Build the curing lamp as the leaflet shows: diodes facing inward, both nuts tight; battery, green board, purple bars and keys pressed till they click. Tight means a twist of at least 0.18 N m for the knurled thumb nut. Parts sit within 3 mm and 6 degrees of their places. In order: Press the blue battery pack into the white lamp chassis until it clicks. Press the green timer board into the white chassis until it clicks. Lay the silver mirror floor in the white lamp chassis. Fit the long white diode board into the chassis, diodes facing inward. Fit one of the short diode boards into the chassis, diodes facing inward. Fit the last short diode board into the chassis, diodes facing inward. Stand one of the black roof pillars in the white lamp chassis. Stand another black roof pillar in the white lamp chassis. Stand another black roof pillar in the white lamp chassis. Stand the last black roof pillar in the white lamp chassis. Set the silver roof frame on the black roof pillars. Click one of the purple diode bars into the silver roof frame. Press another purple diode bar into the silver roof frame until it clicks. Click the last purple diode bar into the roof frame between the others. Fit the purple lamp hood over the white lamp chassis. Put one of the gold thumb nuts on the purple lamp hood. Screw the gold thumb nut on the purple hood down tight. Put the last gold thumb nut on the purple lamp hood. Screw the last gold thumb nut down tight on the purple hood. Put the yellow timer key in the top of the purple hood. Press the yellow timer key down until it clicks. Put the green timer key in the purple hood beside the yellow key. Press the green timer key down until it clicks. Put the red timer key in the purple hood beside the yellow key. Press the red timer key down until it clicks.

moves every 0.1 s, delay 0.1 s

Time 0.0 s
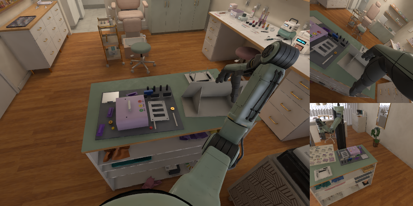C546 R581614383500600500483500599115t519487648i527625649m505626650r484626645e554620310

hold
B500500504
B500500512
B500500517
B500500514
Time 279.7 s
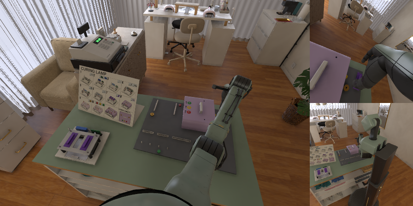C546 R606665408500600501543500590050t520509649i519603650m508553590r487548580e548626311

R530531493
R518531495
R510527497
R503521500
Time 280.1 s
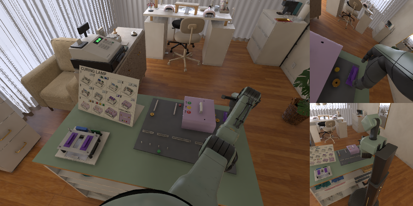C546 R616678405500600501544499590050t520509649i519603650m508553590r487548580e553623309

R500514501
R499507500
hold
R499500500
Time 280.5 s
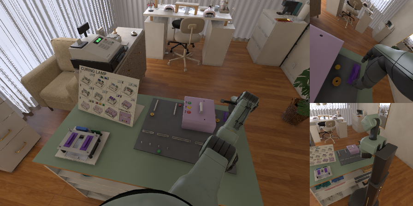C546 R616682405500600501544499590050t520509649i519603650m508553590r487548580e553623309

hold
hold
hold
R499505500
R498510500
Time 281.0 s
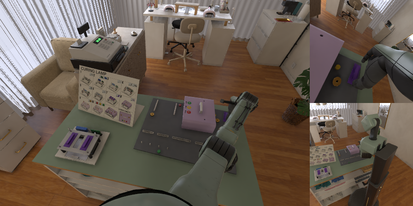C546 R616683406500600501544499590050t520509649i519603650m508553590r487548580e552623309

R498512500
R499511500
R500508500
R500504500
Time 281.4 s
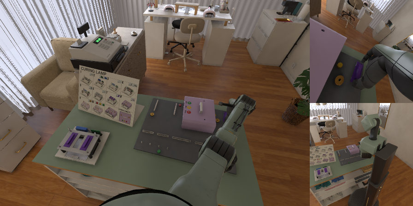C546 R616687406500600501544499590050t520509649i519603650m508553590r487548580e552623309

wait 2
R500500500
hold
Rt500501500i500497500
Rt500505500i500494500
Rt500508500i500491500
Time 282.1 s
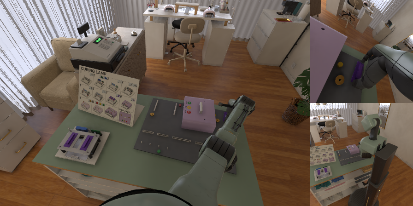C546 R616688405500600501544499590049t520509649i519602650m508553590r487548580e552623309

Rt500511500i500490500
Rt500511500i500495500
Ri500495500
Rt500502500i501495500
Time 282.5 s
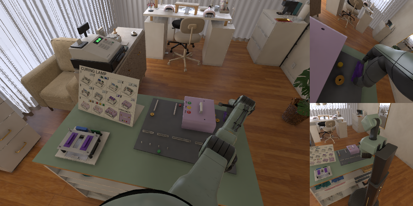C546 R616688406500600501544499590036t520518649i519594650m508553590r487548580e552623309

Rt501510498i502485498m500500497r500501497
Rt501518496i503477496m500500496r500500496
Rt501522496i502477496
Rt501524496i502476496m500500496r500500497
Ri503477496m500500496r500500497
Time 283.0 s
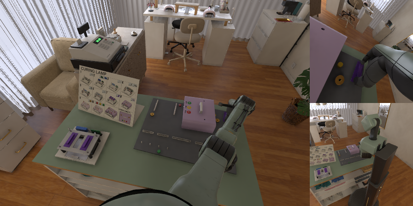C546 R616688406500600501544499590035t520518649i519591650m508553586r487548576e552623309

Rm500500496r500500497
Rm500500496r500501497
Rm500500496r500501497
R500498500
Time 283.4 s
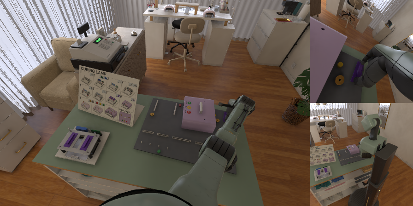C546 R616688406500600501544499590035t520518649i520591650m508553581r487549572e552623309

R500495500t502524496m500500497r500501497
R500492500
R500491500m500501498r500501498
R500493500m500501498r500501498
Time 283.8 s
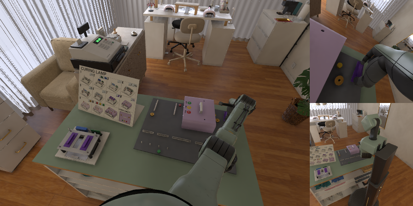C546 R616686406500600501544499590035t520518649i520591650m508553577r487550569e552624309

hold
hold
hold
hold
R499493500
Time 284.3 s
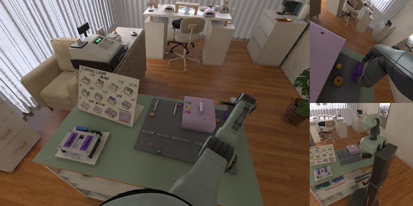C546 R616684406500600501544499590035t520518649i520591650m508554575r487551567e552624309

R499485500500499499500
R498476500
R495468500
R489459500500499501500
